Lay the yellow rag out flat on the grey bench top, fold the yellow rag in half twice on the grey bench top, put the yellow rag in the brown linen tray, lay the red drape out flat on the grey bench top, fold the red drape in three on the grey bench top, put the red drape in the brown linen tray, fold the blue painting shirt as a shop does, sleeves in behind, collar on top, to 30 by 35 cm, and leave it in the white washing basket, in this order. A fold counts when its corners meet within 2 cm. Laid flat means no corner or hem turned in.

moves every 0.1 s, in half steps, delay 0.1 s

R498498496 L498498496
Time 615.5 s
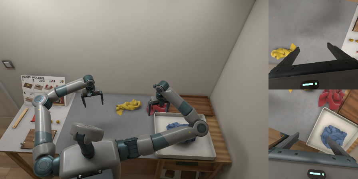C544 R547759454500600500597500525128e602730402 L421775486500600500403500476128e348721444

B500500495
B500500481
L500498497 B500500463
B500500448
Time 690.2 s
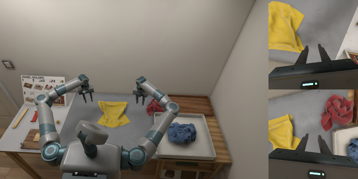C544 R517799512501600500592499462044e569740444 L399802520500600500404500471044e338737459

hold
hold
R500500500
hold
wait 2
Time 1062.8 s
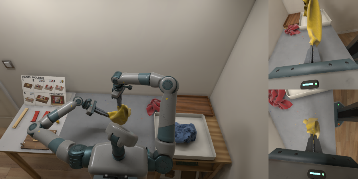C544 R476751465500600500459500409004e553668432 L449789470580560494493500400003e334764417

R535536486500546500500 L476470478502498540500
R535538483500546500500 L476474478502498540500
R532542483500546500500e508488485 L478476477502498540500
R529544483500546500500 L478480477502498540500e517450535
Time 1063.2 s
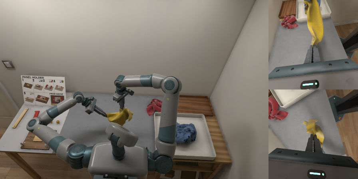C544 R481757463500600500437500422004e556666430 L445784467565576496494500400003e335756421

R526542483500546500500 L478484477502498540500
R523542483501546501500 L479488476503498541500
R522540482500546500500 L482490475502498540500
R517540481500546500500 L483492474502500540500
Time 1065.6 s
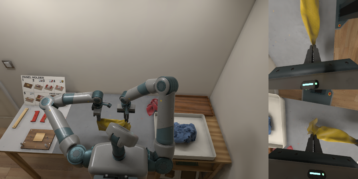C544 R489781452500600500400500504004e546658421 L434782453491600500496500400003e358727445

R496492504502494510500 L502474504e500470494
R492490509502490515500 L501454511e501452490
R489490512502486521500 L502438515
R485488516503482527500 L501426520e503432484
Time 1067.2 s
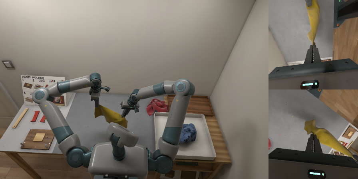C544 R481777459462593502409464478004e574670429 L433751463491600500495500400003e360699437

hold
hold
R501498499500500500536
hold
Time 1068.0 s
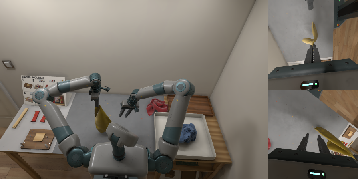C544 R481777459463593502409464478040e574670429 L433752463491600500495500400003e360699437

hold
hold
hold
hold
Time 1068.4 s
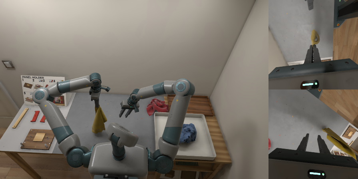C544 R481777459463593502409464478040e574670429 L433752463491600500495500400003e360699437

hold
R508500497503496506506 L503492497
R514502496505492510500 L504486498501500499500
R525506499508484518500 L507476501
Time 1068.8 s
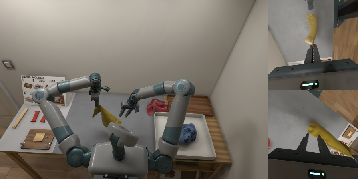C544 R481777459461592502410463477046e574671429 L433751463491600500495500400003e360699437

R534508498513478525500 L510468504500498497500
R537510501516474530500 L513464504
R540512501517472532500 L514464502
R533514503520472532500 L513462501501500499500e514474496
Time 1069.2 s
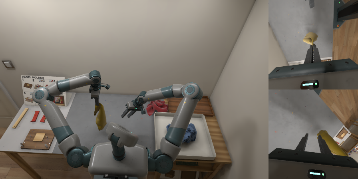C544 R486778459449586503419453464046e588678429 L435747464492600500496500400003e361697436

R528514501521472530500 L513462501501500499500e512468492
R524516503521474530500 L511462502500500497500e512466490
R520516502523474529500 L511464502500500497500
R516516503524476530500 L510468504500500497500e512476492
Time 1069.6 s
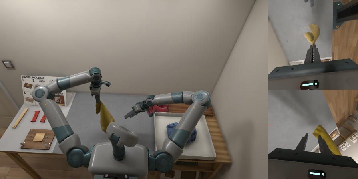C544 R491781460433574503437446444046e609699428 L437740465494600500496500400003e364691435

R511516502527476530500 L510470504
R506516503528476528500 L509470502500500497500
R500516503528478528500 L508472500500500497500
R497518506530478527500 L507472501501500496500
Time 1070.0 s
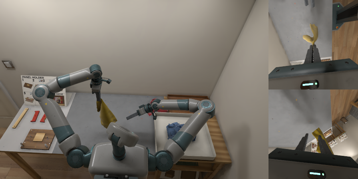C544 R493784461422562503455447428046e620718426 L439735466495600500496500400003e365688434

R496520507530480527500 L507474501
R493522507532480527500 L507476501
R490522505532482527500 L509476502500500497500
R486522506535482527500 L509478502
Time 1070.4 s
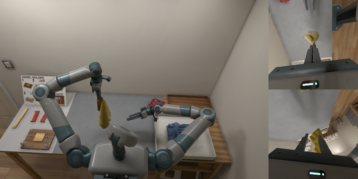C544 R492788462413549503471455415046e625737424 L440732466497600501496500400003e367687434

R485522508535484527500 L509478502500500497500
R481522509537486525500 L509478502e511486497
R476524508537486525500 L507480501500500497500e510480492
R472524510538488524500 L507480501
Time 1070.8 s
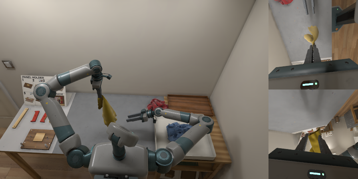C544 R489791464407538504483468407046e626751422 L441729467498600500496500400003e368686434

R471524508538488524500 L506482500500500497500e507478490
R467526510539490522500 L504484501
R465524509538492521500 L504486501500500497500
R468520506532494518500 L504488501
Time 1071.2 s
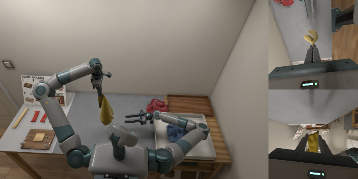C544 R484796466403524504493490401046e622773420 L442726467499600500496500400003e369682432

R473514503523496513500 L504492501
L503494500501500499500
R493502499507500504500
hold
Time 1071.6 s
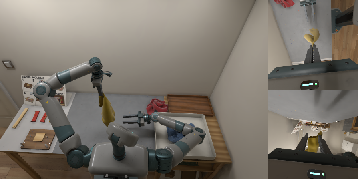C544 R481798466402518504496499400046e620781419 L443725468500600500496500400003e370681432

R499498499
hold
L500500497
hold
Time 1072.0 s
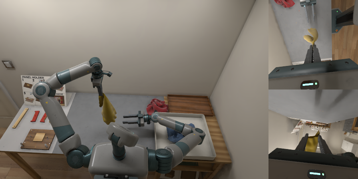C544 R481798466402517505495500400046e619782419 L443725468500600500496500400003e370681432

hold
R497498497
hold
R497498497
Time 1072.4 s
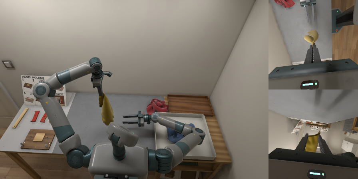C544 R480798466402517505495500400046e619782419 L443725468500600500496500400003e369682432

hold
hold
hold
hold
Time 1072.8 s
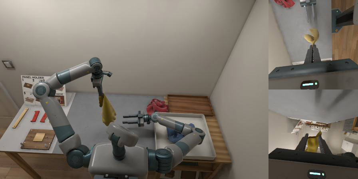C544 R480798466402517505495500400046e619782419 L443725468500600500496500400003e369682432

hold
hold
hold
hold
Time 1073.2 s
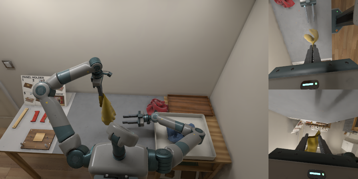C544 R480798466402517505495500400046e619782419 L443725468500600500496500400003e369682432

hold
hold
hold
hold
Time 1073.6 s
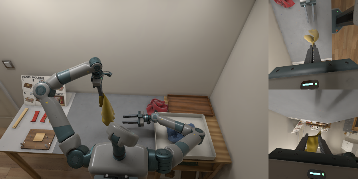C544 R480798466402517505495500400046e619782419 L443725468500600500496500400003e369682432

hold
hold
hold
hold
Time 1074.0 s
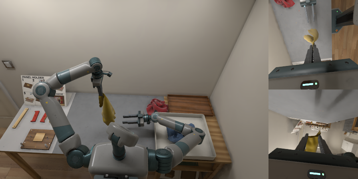C544 R480798466402517505495500400046e619782419 L443725468500600500496500400003e369682432

hold
hold
hold
hold
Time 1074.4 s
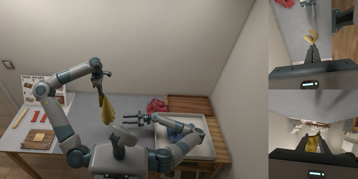C544 R480798466402517505495500400046e619782419 L443725468500600500496500400003e369682432

hold
hold
hold
hold
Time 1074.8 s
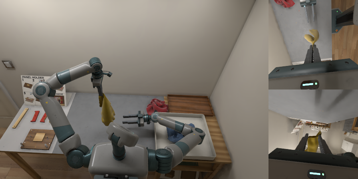C544 R480798466402517505495500400046e619782419 L443725468500600500496500400003e369682432

hold
hold
hold
hold
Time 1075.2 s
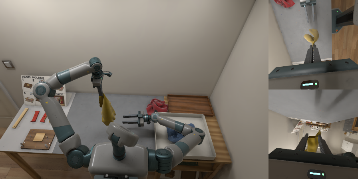C544 R480798466402517505495500400046e619782419 L443725468500600500496500400003e369682432

hold
hold
hold
hold
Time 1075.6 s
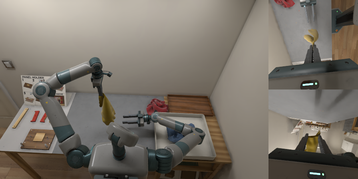C544 R480798466402517505495500400046e619782419 L443725468500600500496500400003e369682432

hold
hold
hold
hold
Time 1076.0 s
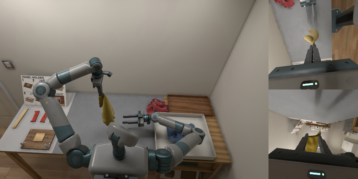C544 R480798466402517505495500400046e619782419 L443725468500600500496500400003e369682432

hold
hold
hold
hold
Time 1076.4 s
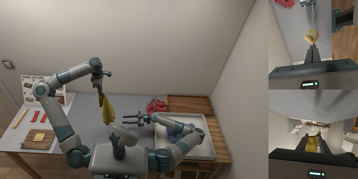C544 R480798466402517505495500400046e619782419 L443725468500600500496500400003e369682432

hold
hold
hold
hold
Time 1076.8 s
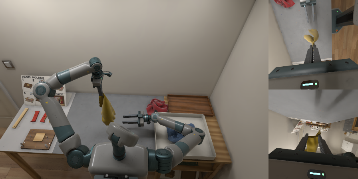C544 R480798466402517505495500400046e619782419 L443725468500600500496500400003e369682432

hold
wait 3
R497496497500496497500 L500498497500506500500
R494496495500492497500 L500498497500514500500
R490492493501488496500 L499498499500524500500
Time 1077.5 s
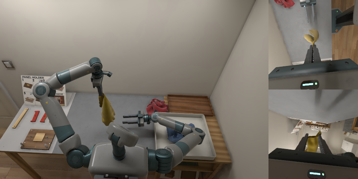C544 R480798466402517504496500400046e619782419 L443725468500600500495500400003e369682432

R488490492501484496500 L499498499500534500500
R487486491501482496500 L499498499500540500500
R485484489500480494500 L498498496500542500500e503510508
R484484488500478494500 L500498494500542500500e503500500
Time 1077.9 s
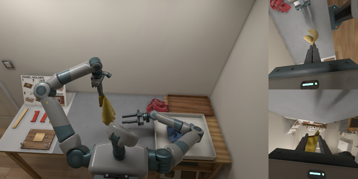C544 R478797465402520495505501400046e616781424 L443725468500600500476500403003e369684434

R482482487500478497500 L500500494500542500500e503492494
R483482490500478497500 L498500496500544500500
R483482490499478499500 L500498497500544500500
R484482491500478500500 L499498499500544500500e503506508
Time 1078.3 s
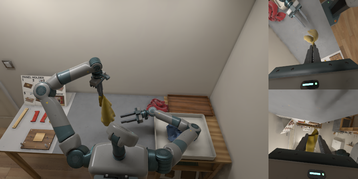C544 R476794464404522483517500402046e611780429 L443725468500600500453500412003e369683433

R483484490500478500500 L500498500500544500500e504498501
R483482490500480500500 L500498497500544500500e504490496
R484482488499480501500 L500496494500544500500
R484482488500480503500 L500496494500542500500
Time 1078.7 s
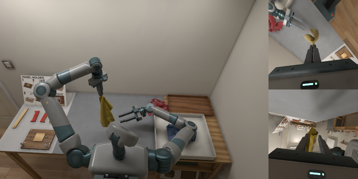C544 R473791463407522472529500404046e605780434 L443725468500600500433500426003e369682432

R484484488499478504500 L500498497500542500500e503508508
R484484491499478504500 L500500500500542500500e503500503
R485484489499480504500 L500498500500542500500e504492496
R488486492499484504500 L500498497500534500500
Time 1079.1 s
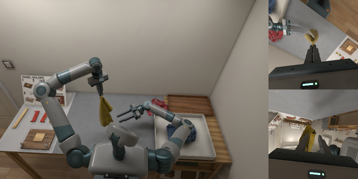C544 R470789461410520460540500409046e599780439 L443725468500600500417500444003e370682433

R493490493499488504500 L501498496500526500500
R494492495
hold
R500498497
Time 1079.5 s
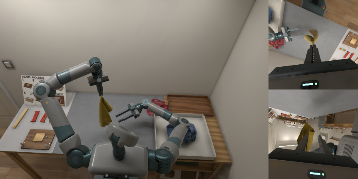C544 R469788461413518455546500411046e596781440 L443725468500600500410500456003e370682432

hold
hold
hold
hold
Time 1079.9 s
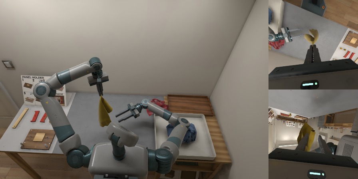C544 R469788460413517454546500411046e596781440 L443725468500600500410500457003e370682432

L500498497
hold
hold
hold
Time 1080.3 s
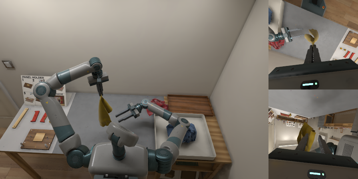C544 R469788460413517454546500411046e596781440 L443725468500600500410500457003e370682432

hold
L500498497
hold
hold
hold
